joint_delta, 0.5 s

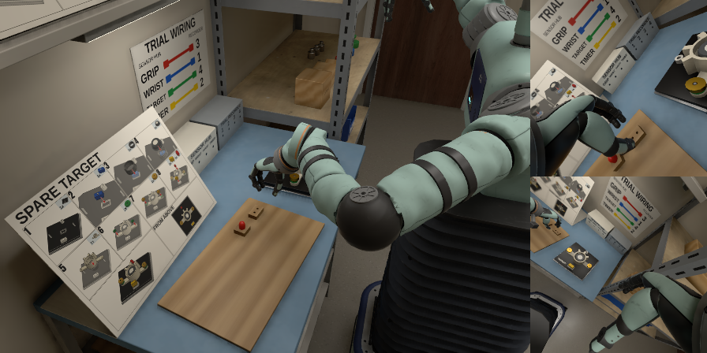R joints 119 83 -54 132 -104 134 -135, 266 -182 434, -34 7 -94, 92 -19 -34, 81, tips 13 -10 103, 18 89 104, 3 90 105. L joints 61 62 -67 114 58 -69 82, 511 174 93, 4 0 -100, -97 24 -4, 27, tips 13 -19 105, 20 -59 105, 6 -59 105. Torso joints 256. Base. Camera 274 894 712, 26 -75 -61, -95 -32 0

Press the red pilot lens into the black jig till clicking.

R504500500498500504497500t500500500i500500500m500500500 L509558479368601682238499t500500500i500500500m500500501 T498 B500500500
